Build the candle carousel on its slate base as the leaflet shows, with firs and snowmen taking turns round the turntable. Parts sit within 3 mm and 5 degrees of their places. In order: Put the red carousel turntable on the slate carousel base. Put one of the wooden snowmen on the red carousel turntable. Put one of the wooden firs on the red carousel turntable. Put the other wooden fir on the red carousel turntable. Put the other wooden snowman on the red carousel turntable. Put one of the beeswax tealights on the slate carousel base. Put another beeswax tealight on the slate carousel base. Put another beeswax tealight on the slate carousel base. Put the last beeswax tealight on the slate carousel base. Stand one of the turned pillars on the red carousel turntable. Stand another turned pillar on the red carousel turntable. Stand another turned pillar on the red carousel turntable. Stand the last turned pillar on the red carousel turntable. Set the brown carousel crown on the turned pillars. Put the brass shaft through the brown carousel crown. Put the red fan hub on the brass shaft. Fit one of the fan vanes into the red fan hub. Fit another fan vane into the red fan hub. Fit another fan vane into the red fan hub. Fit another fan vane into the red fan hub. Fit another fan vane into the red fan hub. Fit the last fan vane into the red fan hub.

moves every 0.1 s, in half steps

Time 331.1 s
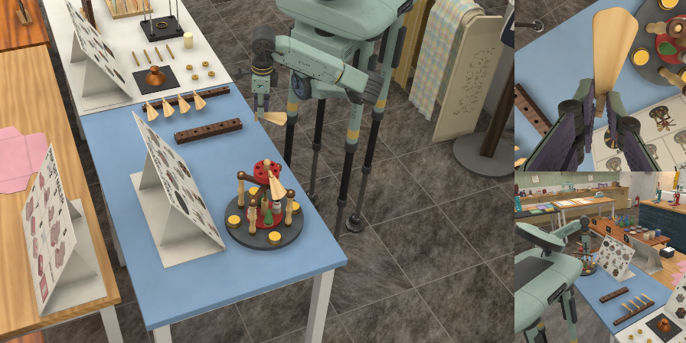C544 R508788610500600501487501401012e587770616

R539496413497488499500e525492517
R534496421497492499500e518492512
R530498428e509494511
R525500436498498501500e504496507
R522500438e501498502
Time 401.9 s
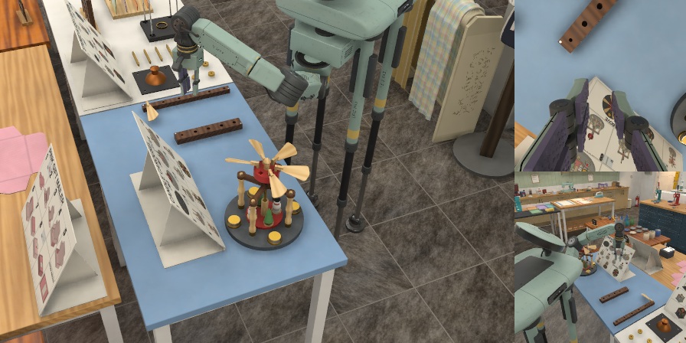C544 R451792643500600500589499455023e527770615

R460508557500540500500
R460506557500540500500
R458506556501540502500
R457508554501540502500
R460514549500542500500e447518525
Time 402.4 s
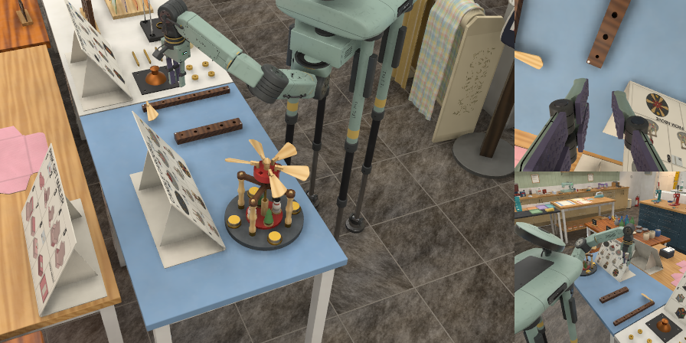C544 R441793657500600499570499428023e513771621

R464522544500540500500
R465530542501540502500
R464534540499540503500
R465538537499540503500
R465540537499540503500
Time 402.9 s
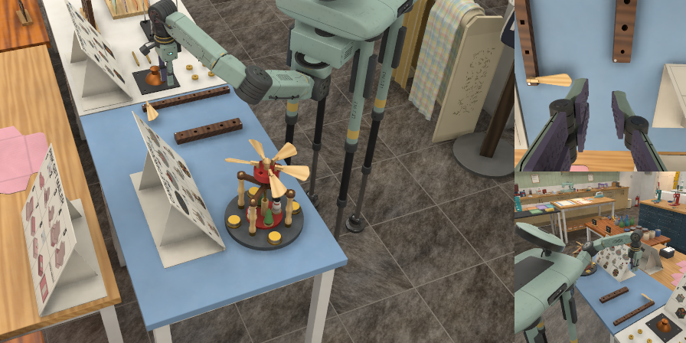C544 R431801669500600499535499406023e501777626

R465542537501540502500
R466542539501540502500
R466542539501540502500
R467538538499540503500
R467538538499542503500
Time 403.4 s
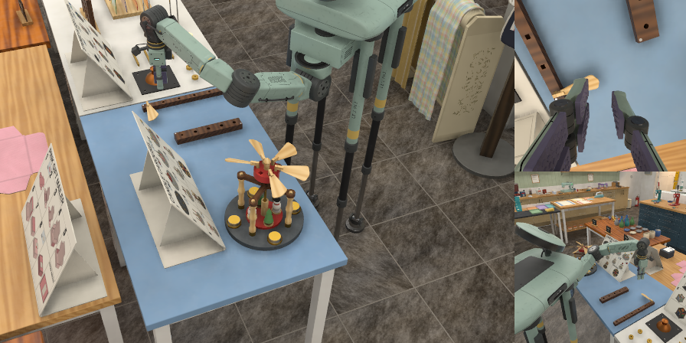C544 R423811678499600500504500400023e492783631

R466538536501542502500
R465540534501540502500
R466540536501540502500
R467542538502540503500e479508523
R468542535502540503500e483506521
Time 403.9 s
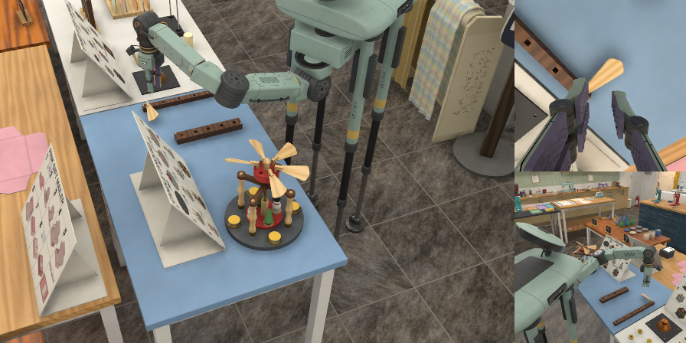C544 R413822689498600501464500407023e485789638

R473540532501540502500
R480540527501540502500
R485540521501540502500
R490538518501540502500
R492536517500540500500
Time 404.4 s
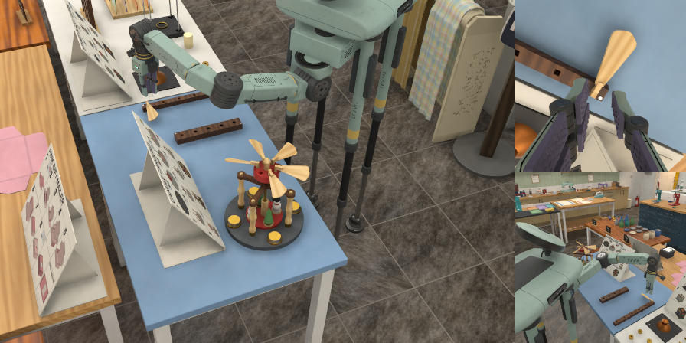C544 R408833695497600503432500426023e481794642

R496534512500538500500
R497532507500536500500
R499528503500526500500
R499524503500516500500
R498518501500508500500
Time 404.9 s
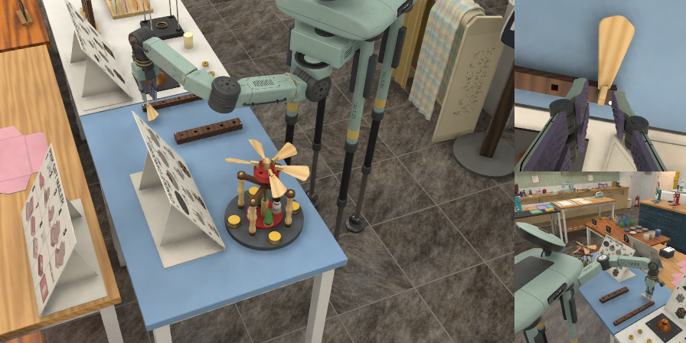C544 R408840697499600503416501446023e479798642

R499514498
hold
hold
hold
R500504500501500502500
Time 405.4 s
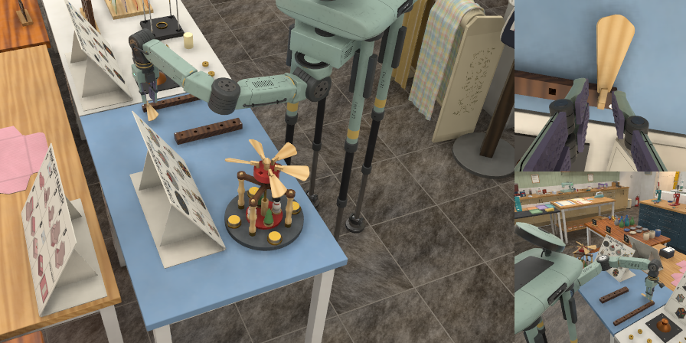C544 R407842697499600503415501448023e479799642

R497508499
R497512499
R497514499
R498514501499500503500
R500512500
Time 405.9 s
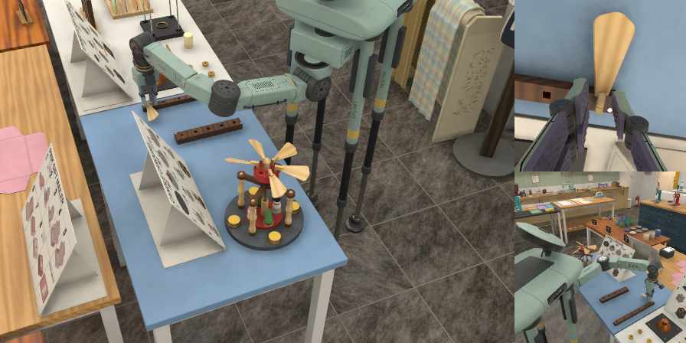C544 R407846697497600504415499448023e479801641

R500512500
R499510498
R500508500
R502506499
hold
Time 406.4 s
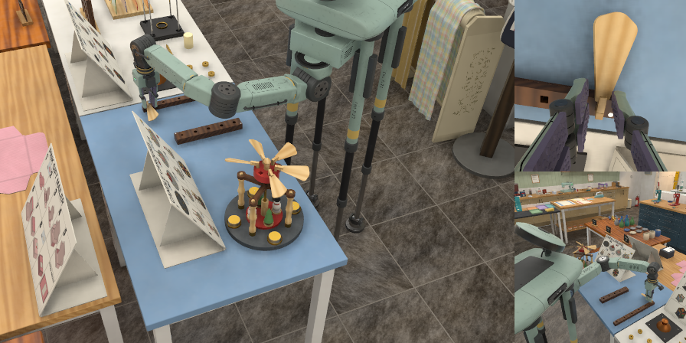C544 R407848697497600504415499448023e479802640

hold
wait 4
R497500499500500500486
hold
R500500500
hold
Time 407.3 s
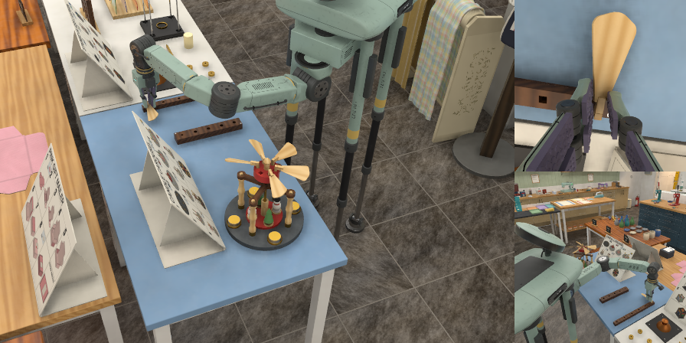C544 R407848697497600504415499448013e479802640

hold
hold
R500500500500500500496
hold
hold
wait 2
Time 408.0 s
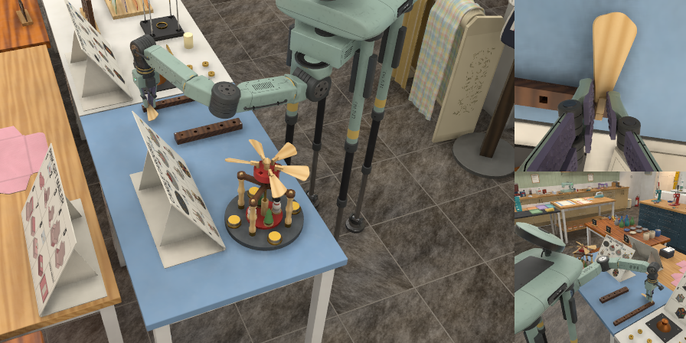C544 R407848697497600504415499448012e479802640

R500494500
R499488498
R501482497
R502480499
R503474498
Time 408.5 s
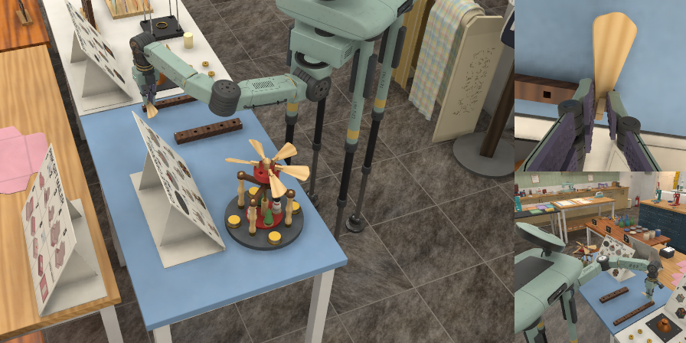C544 R407844697497600504415499448012e480800641

R503470498
R507456493500502500500
R513444487500504500500
R517430482500506500500
R519426478501506497500
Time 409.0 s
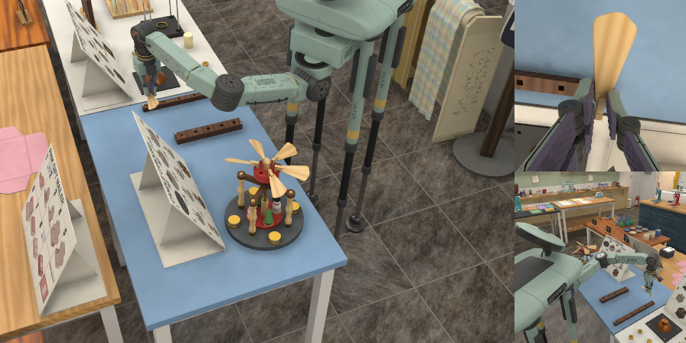C544 R410830694497600504413499450012e482794640

R525422472499508498500
R533426462499510498500
R542434447496514498500
R546440432496516498500
R548442426495516496500e547468462
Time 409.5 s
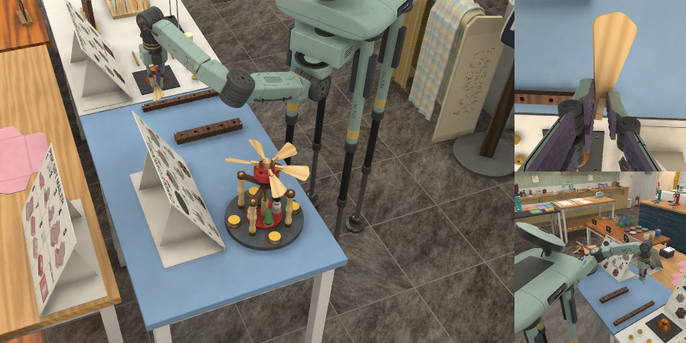C544 R418814682498600502409499459012e489785634

R548440424495516496500e553456468
R549442428495518496500e551460472
R549442425495518496500
R548444424495518496500
R549448421495518496500e556464476
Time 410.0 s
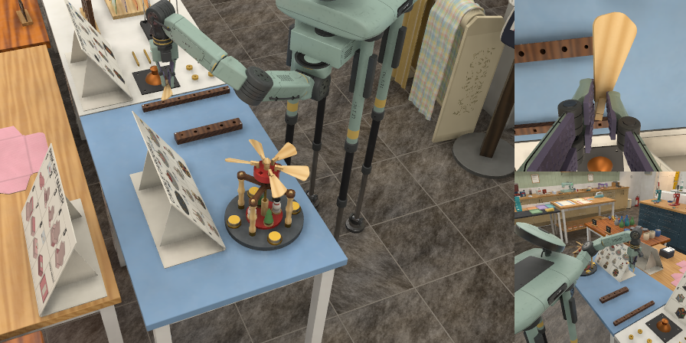C544 R432797661500600498403500476012e503777625

R548458424496518498500e566460477
R552466421494520499500e570464476
R552480421494520499500e566478474
R552484419494520499500e568482473
R550486420496520498500e566486477
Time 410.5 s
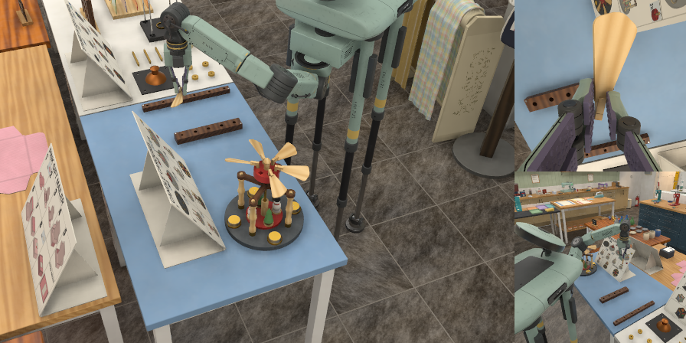C544 R445790640500600494400500493012e521769618

R550484420496520498500e564488480
R552484419494520499500e565490482
R552486419494520499500e566492484
R552488419494520499500e562496486
R552488419496522500500e561498487
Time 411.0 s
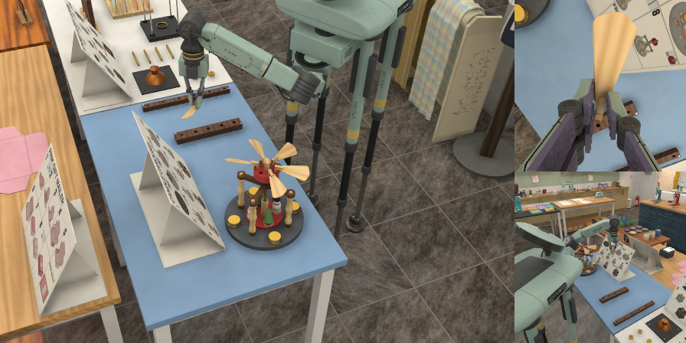C544 R459787619499599490401500512012e537767613

R552488419496522500500e559502488
R550486420496520500500e554502491
R551486417496520500500e551502493
R549486418496520500500e546504494
R547488422496518500500e542506494
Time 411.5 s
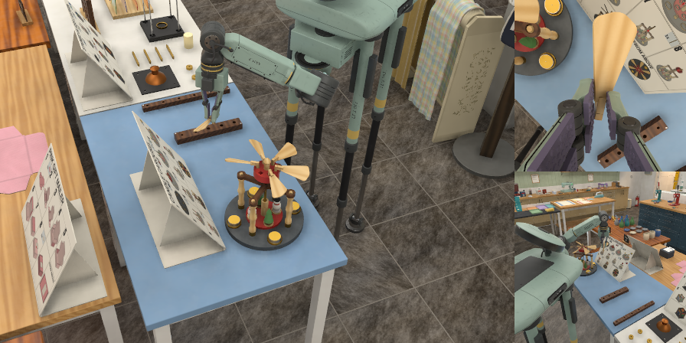C544 R472783597496599487405500530012e551768611

R547490422496518500500e539506494
R548494424496516500500e537508495
R549498425497514499500e533510495
R549500428499514498500e528510496
R549500428500514500500e525508498
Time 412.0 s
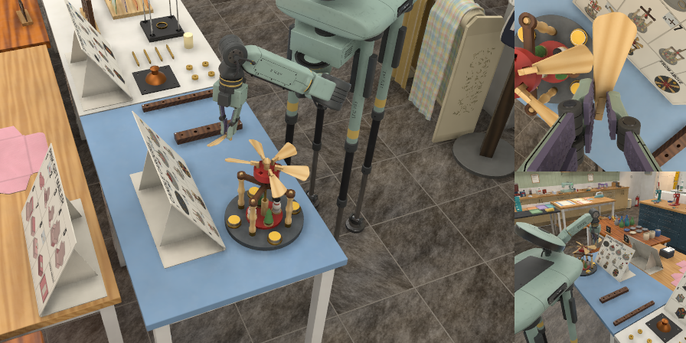C544 R485782578494599487410500544012e560770609

R547498429498512501500e522508498
R548500431497512499500e518508498
R546500435499512498500e511504498
R544504438502510499500e507502500
R538506449505508497500e503498501
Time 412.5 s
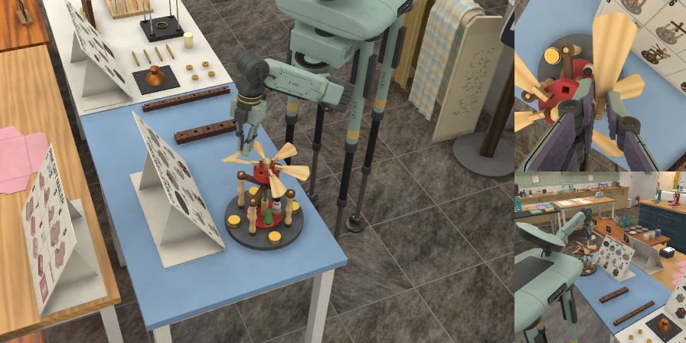C544 R496782561492599489415500553012e564772609

R535508458507506496500e498492504
R527510468508506495500e491486508
R523512473508504495500e485484510
R519514481511502495500e484484508
R514514489511502495500e484486508
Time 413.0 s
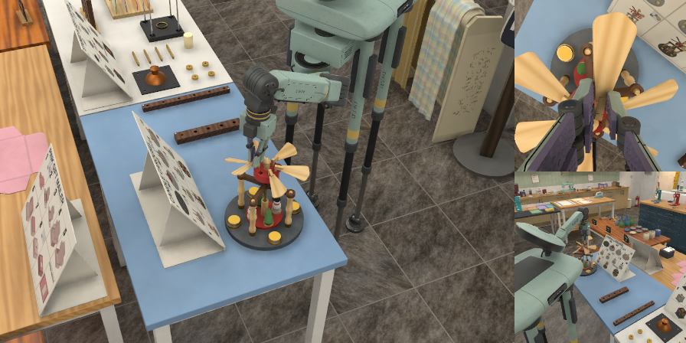C544 R503785554496600497417499556012e561769610

R509516496510502493500e486490504
R506516498507500493500e489492505
R503514501e494498502
R502512499502500499500e500504500
R501510502e503504498
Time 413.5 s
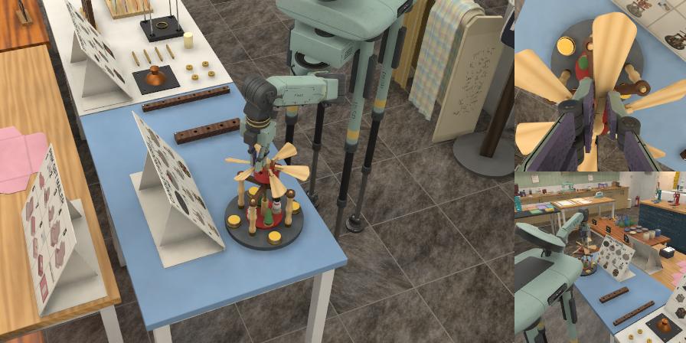C544 R504789553500600502417499556012e559768611

R501506502e505502497
Re502502496
hold
R500502500502500499500
hold
